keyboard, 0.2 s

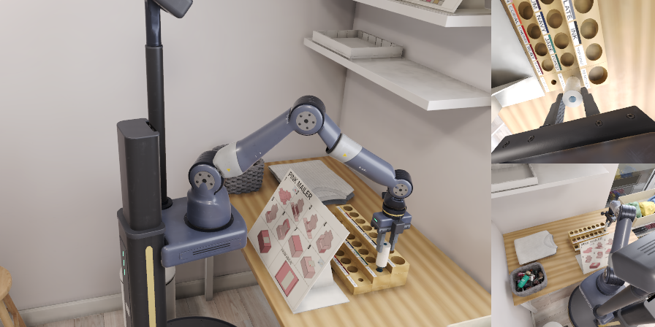R 475 881 1261, -2 100 0, 95 2 32, 32. Base. Camera 1034, 2 44 90, 100 -4 0

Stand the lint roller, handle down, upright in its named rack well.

> f5 s1 x5
